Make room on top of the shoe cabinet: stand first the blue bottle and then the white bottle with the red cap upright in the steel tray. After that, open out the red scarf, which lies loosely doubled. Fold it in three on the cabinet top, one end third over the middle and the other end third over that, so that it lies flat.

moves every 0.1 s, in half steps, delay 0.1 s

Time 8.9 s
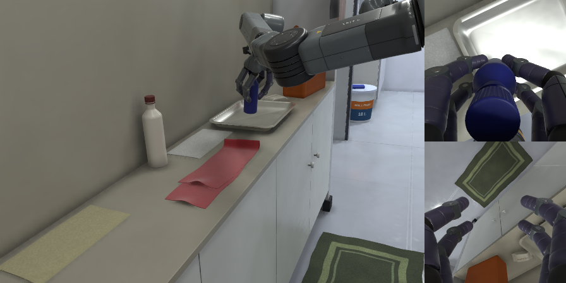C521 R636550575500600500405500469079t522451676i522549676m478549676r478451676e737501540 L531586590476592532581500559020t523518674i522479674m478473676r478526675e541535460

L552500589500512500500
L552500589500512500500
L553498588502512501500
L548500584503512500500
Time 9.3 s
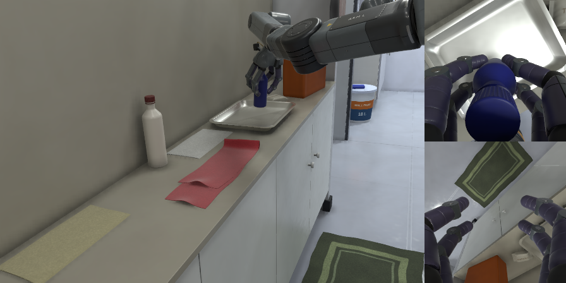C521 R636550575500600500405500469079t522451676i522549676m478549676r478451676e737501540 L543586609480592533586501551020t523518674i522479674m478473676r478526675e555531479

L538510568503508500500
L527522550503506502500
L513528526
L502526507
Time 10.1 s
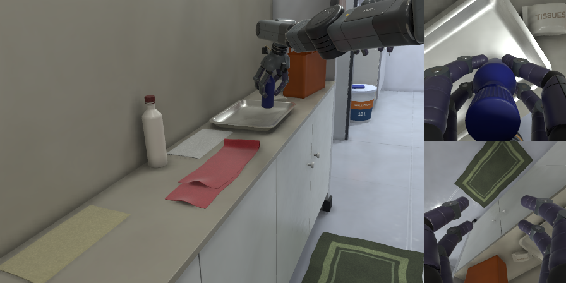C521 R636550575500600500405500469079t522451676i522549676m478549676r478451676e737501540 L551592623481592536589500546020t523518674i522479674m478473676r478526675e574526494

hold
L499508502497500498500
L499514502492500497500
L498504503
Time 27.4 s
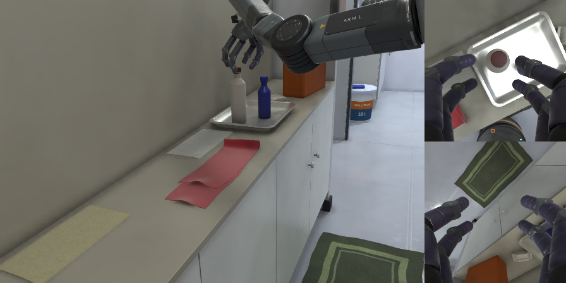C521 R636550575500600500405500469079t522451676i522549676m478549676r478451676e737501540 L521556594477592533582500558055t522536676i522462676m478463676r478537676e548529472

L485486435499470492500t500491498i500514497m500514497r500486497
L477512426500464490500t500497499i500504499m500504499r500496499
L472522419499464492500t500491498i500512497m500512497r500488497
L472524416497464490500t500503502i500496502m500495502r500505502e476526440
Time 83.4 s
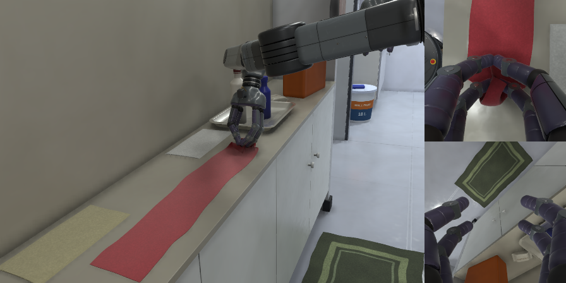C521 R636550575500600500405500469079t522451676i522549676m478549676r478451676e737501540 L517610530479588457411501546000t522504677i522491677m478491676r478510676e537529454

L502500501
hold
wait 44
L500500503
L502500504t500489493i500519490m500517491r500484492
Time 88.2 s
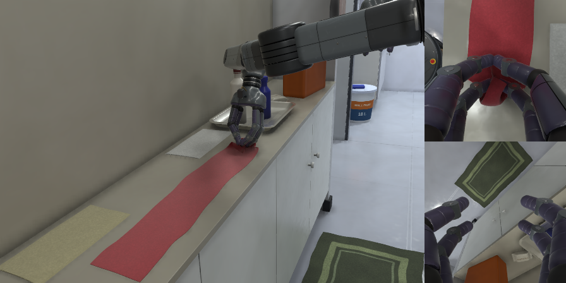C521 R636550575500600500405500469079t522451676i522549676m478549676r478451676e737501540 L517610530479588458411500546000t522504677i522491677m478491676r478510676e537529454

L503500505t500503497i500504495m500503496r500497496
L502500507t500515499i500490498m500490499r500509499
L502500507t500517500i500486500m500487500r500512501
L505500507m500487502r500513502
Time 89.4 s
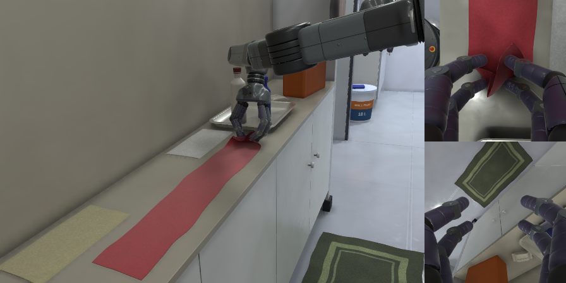C521 R636550575500600500405500469079t522451676i522549676m478549676r478451676e737501540 L523611544482591463411501546026t522523676i522478676m478477676r478525676e543530464

L521494545508500496500t501500500i500499500m500500501r500499500
L517482539507500498500m500499501r500500501
L511458524t500502501i500497501
L504440508503504500500t500505500i500494500m500495500r500505500
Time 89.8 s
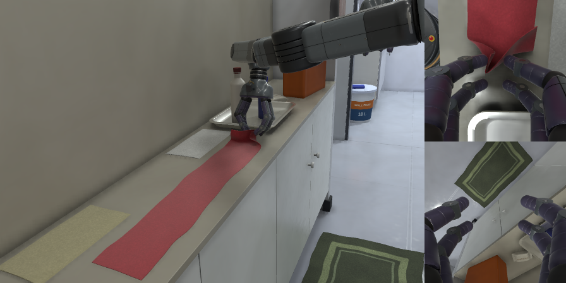C521 R636550575500600500405500469079t522451676i522549676m478549676r478451676e737501540 L528609554485593468411501545025t522522675i522479675m478478676r478523675e547530471

L500454497502514497500t500509500i500491500m500490500r500509500
L498480493502526494500r500508500
L496496492502532491500m500495500
L495498493502534491500
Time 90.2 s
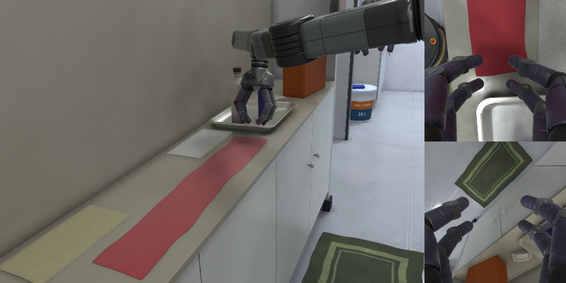C521 R636550575500600500405500469079t522451676i522549676m478549676r478451676e737501540 L528601555484594471415501552039t522529676i522472676m478472676r478529676e544527468

L495498493502534491500
L496498492502534491500
L496500492503534490500
L495500491503534490500
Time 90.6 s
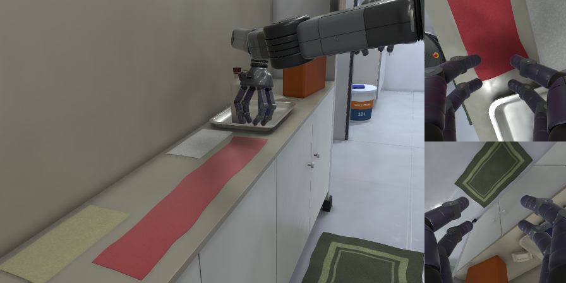C521 R636550575500600500405500469079t522451676i522549676m478549676r478451676e737501540 L527600553483596477434506575044t522532676i522469676m478469676r478532676e541526463

L495500491503534492500
L495500491503534492500
L496500489502534491500
L496500489502534491500
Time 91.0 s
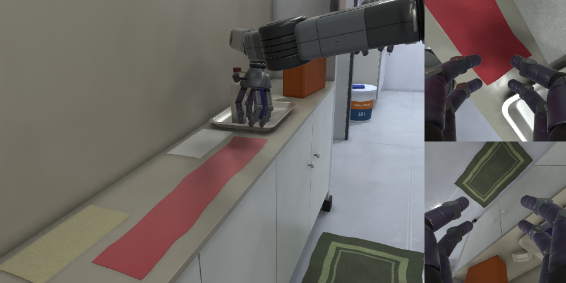C521 R636550575500600500405500469079t522451676i522549676m478549676r478451676e737501540 L526600552484597484456507590044t522532676i522469676m478469676r478532676e537526457

L495502491503534492500
L495502491503534490500
L493502489503532490500
L493502489503532492500
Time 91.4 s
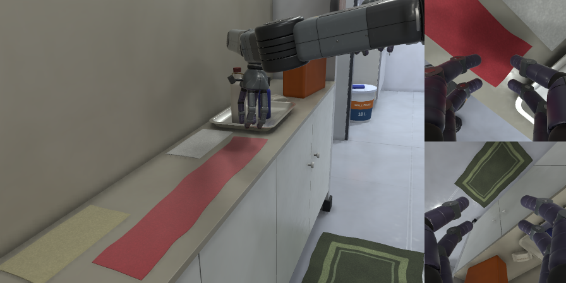C521 R636550575500600500405500469079t522451676i522549676m478549676r478451676e737501540 L525601550486598489479508597044t522532676i522469676m478469676r478532676e535526451

L495502491503534492500
L493500489502534491500
L495500491502534491500
L495502491502534491500
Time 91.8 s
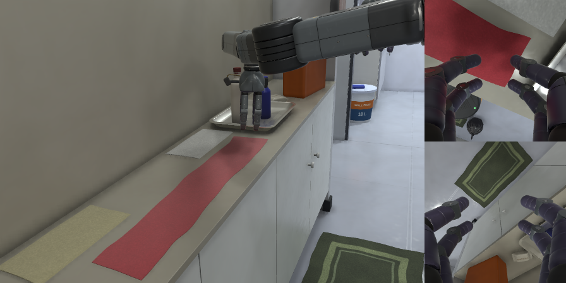C521 R636550575500600500405500469079t522451676i522549676m478549676r478451676e737501540 L524601548491599494508506599044t522532676i522469676m478469676r478532676e533526446

L493502489502532491500
L495500491503530492500
L495500491503526492500
L496502492502522494500
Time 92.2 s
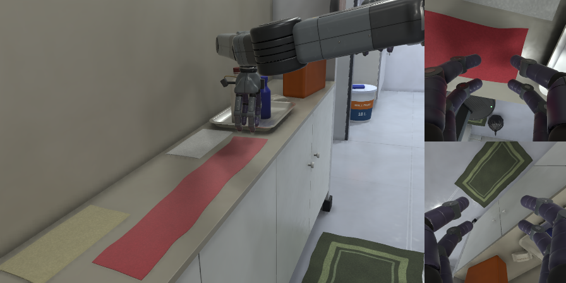C521 R636550575500600500405500469079t522451676i522549676m478549676r478451676e737501540 L523602546496600498533503594044t522532676i522469676m478469676r478532676e531526442

L497502495501516496500
L498500499501510496500
L500500500501506498500
hold
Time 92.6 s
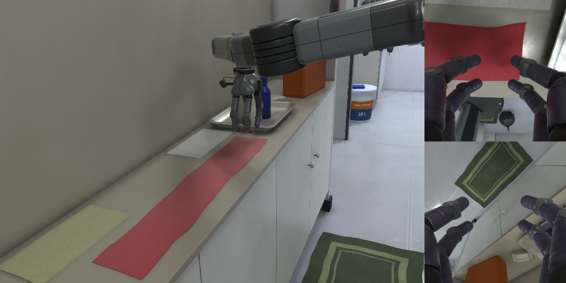C521 R636550575500600500405500469079t522451676i522549676m478549676r478451676e737501540 L522602545500600499545501589044t522532676i522469676m478469676r478532676e531526440

hold
L500498500
hold
hold
L499508504500498500500
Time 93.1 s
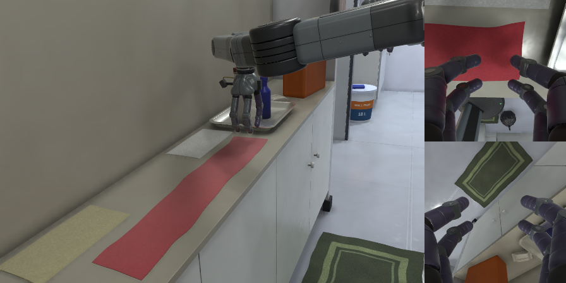C521 R636550575500600500405500469079t522451676i522549676m478549676r478451676e737501540 L522602545500600499546500589044t522532676i522469676m478469676r478532676e531526440

L498520512
L501532518500498500500
L501540521500496500500
L499542517
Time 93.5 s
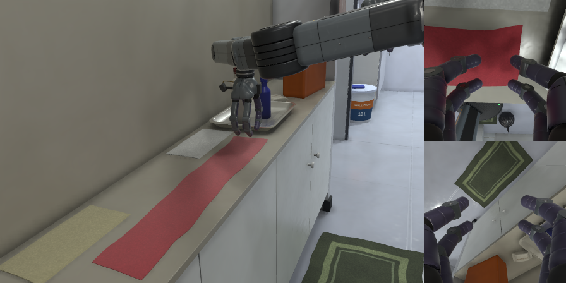C521 R636550575500600500405500469079t522451676i522549676m478549676r478451676e737501540 L522607548500600499544500590044t522532676i522469676m478469676r478532676e532527443

L498540512
L499532504
L503522500
L501510498
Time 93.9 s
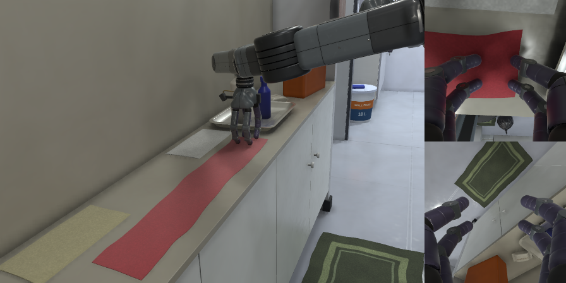C521 R636550575500600500405500469079t522451676i522549676m478549676r478451676e737501540 L522615550500600499544501590044t522531676i522469676m478469676r478532676e534531447

L501508498
hold
hold
hold
Li500499501
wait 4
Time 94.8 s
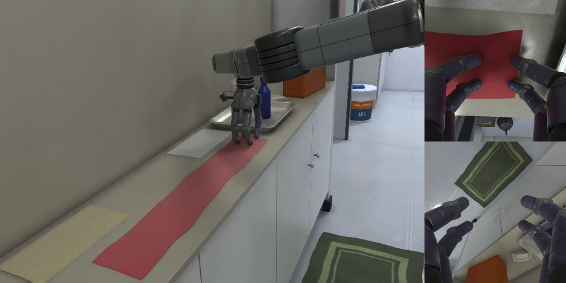C521 R636550575500600500405500469079t522451676i522549676m478549676r478451676e737501540 L522615550500600500544500590044t522531676i522468676m478469676r478531676e534531447

Lt500495500i500504500m500505500r500496500
hold
Lt500495500i500505500m500505500r500496500
Lt500495500i500504500m500505500r500496500
Li500504500m500505500r500496500
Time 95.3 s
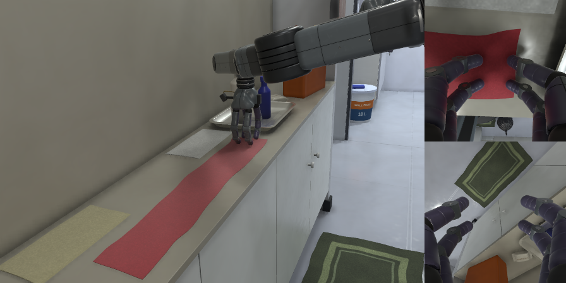C521 R636550575500600500405500469079t522451676i522549676m478549676r478451676e737501540 L522615550500600500544500590036t522527676i522471676m478472676r478528675e534531447

Lt500495500i500504500m500505500r500496500
Lt500495500i500504500m500505500r500496500
Lt500495500i500504500m500505500r500496500
Lt500495500i500505500m500505500r500496500
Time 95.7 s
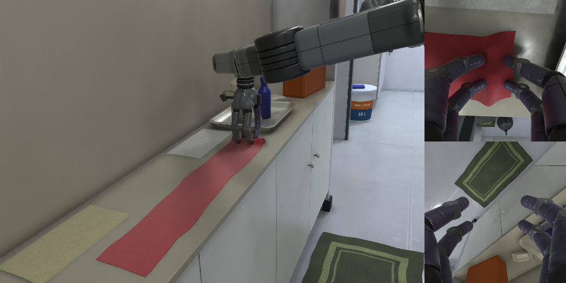C521 R636550575500600500405500469079t522451676i522549676m478549676r478451676e737501540 L522615550500600500544500590028t522521676i522474676m478477676r478523676e534531447

Lt500495500m500505500r500496500
Lt499500500i500505500m500506500r500496501
Lt500501500i500506500m500506500r500496501
Li500506500m500506500r500495500
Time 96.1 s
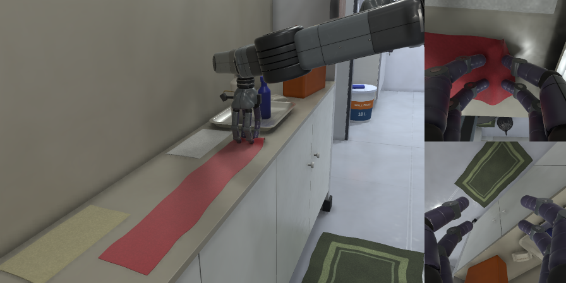C521 R636550575500600500405500469079t522451676i522549676m478549676r478451676e737501540 L522615550500600500544500590023t522519676i522476676m478482676r478519676e534531447

Li500506500m500507500r500494500
Li500507499m500507499r500493499
Li500507499m500508499r500493499
Li500507499m500503499r500498499
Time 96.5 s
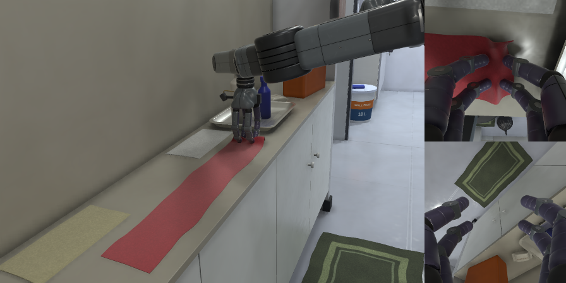C521 R636550575500600500405500469079t522451676i522549676m478549676r478451676e737501540 L522615550500600500544500590019t522520676i522482676m478486677r478517677e534531447

Li500506500
Li500506500
Lt500498499i500502499m500503499r500497499
L498508499t500488496i500515493m500518493r500482493
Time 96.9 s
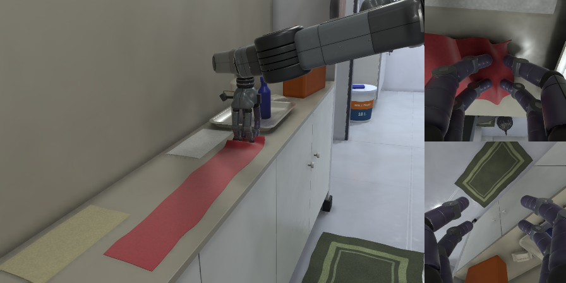C521 R636550575500600500405500469079t522451676i522549676m478549676r478451676e737501540 L522615550500600500543500590016t522520676i522486677m478486677r478518677e534531447

Lt500478490i500529484m500532483r500468484
L500508497t500474487i500536478m500539476r500460477
L500510497i500533480
Li500532481
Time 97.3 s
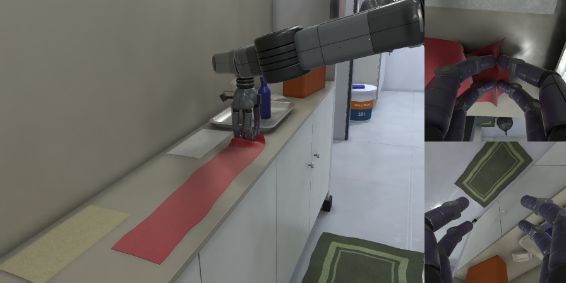C521 R636550575500600500405500469079t522451676i522549676m478549676r478451676e737501540 L522615550500600500543500590000t523512673i522492673m478492674r478511674e534531447

hold
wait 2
L500494497
L499486494
L496474492
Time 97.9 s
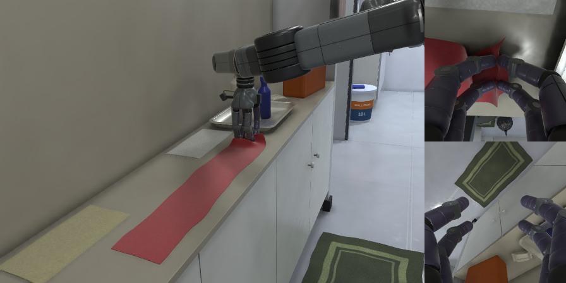C521 R636550575500600500405500469079t522451676i522549676m478549676r478451676e737501540 L522614550500600500544500590000t523512673i522493673m478492674r478511674e534531446

L496460489
L494450488
L494454485
L496466489
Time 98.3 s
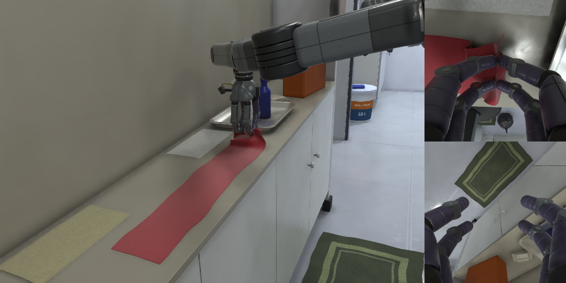C521 R636550575500600500405500469079t522451676i522549676m478549676r478451676e737501540 L521606548500600500544500590000t523512673i522493673m478492674r478511674e532528443

L496478492
L497488498
hold
hold
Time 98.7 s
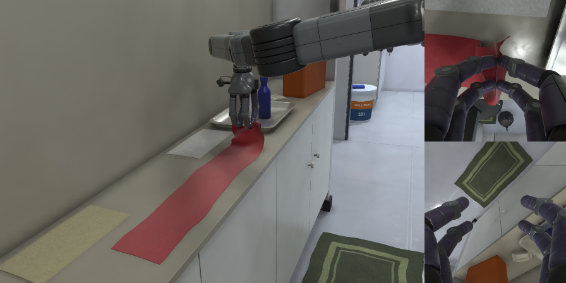C521 R636550575500600500405500469079t522451676i522549676m478549676r478451676e737501540 L520601546500600500544500590000t523512673i522493672m478492674r478511674e531526441

hold
hold
hold
hold
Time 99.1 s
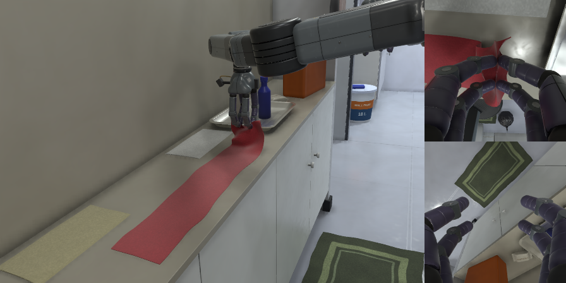C521 R636550575500600500405500469079t522451676i522549676m478549676r478451676e737501540 L520601546500600499544500590000t523512673i522493672m478492674r478511674e531526441

L501498498
hold
hold
L500500500
hold
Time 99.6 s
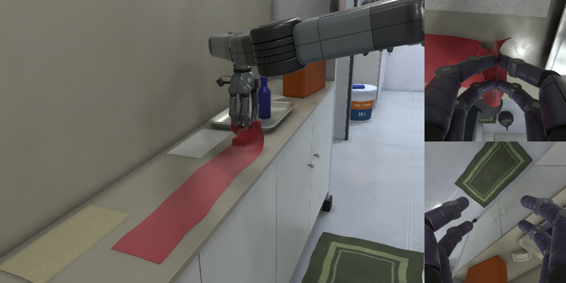C521 R636550575500600500405500469079t522451676i522549676m478549676r478451676e737501540 L520601546500600500544500590000t523512673i522493672m478492674r478511674e531526441

hold
hold
hold
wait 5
L498488493
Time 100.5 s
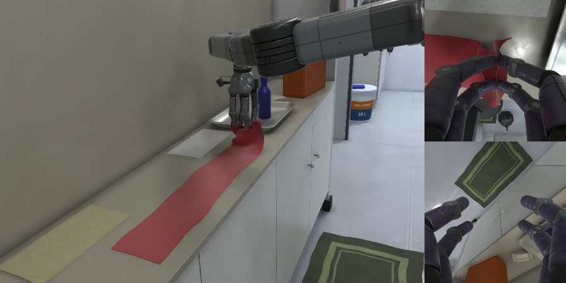C521 R636550575500600500405500469079t522451676i522549676m478549676r478451676e737501540 L520601546500600499544500590000t523512673i522493673m478492674r478511674e531526441

L494476485
L489464476
L485454465
L477448451
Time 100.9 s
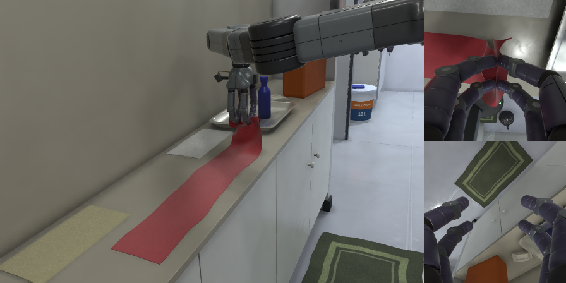C521 R636550575500600500405500469079t522451676i522549676m478549676r478451676e737501540 L519596543500600500544500590000t523512673i522493673m478492674r478511674e530524438

L472448439
L468454428
L463464417498502499500
L462480413
